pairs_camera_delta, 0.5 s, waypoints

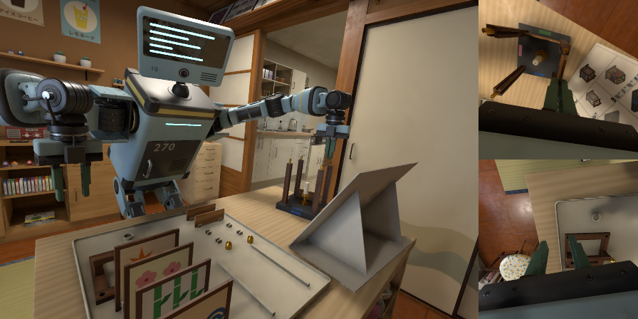R -374 75 491, -9 98 20, 65 -9 75, 36. L 348 -14 845, -9 98 20, 80 19 -57, 4. Base. Camera 360, 9 -98 -19

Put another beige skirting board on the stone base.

R: position x=+0 y=+0 z=+0 | L: position x=-1 y=+13 z=+3 grip=-4
